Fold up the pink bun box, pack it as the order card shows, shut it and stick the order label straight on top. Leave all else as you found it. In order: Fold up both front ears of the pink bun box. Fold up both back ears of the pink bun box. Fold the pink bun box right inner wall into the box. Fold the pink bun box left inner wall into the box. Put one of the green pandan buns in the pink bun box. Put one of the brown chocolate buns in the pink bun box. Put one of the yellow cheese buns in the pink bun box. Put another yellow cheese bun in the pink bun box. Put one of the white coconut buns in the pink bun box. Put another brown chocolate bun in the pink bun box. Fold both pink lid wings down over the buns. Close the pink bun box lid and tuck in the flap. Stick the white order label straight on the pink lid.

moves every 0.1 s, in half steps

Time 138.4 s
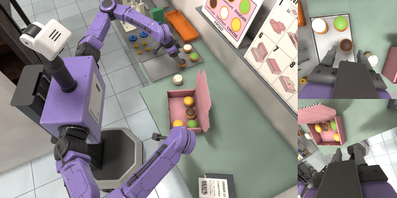C558 R518712329506593537504537407040e451672256 L528735460544590504509500400067e435680504

L508504506500498500500
L501500502
hold
hold
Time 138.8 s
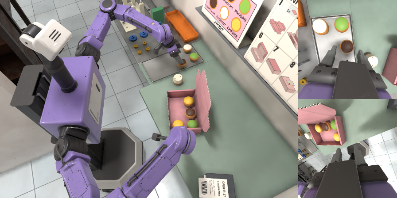C558 R518712329506593537504537407040e451672256 L529735460544590504510500400067e436680504

hold
hold
hold
hold
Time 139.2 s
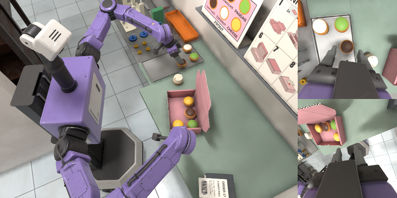C558 R518712329506593537504537407040e451672256 L529735460544590504510500400067e436680504

hold
hold
L489496465502496490500
L476494429503492482505
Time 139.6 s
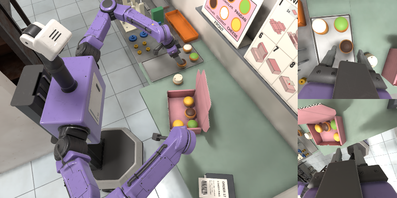C558 R518712329506593537504537407040e451672256 L529735458546589505511500401067e436680504

L466490399504490473500
L462488388504488471500e532478482
L462492388506488469500e543474477
L464498397506488469504
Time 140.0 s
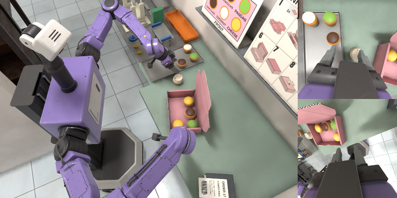C558 R518712329506593537504537407040e451672256 L523733441558580511518501402076e440677502

L467512413506490469500
L472524432505492468500
L477542457505496468500
L482552476503498469500
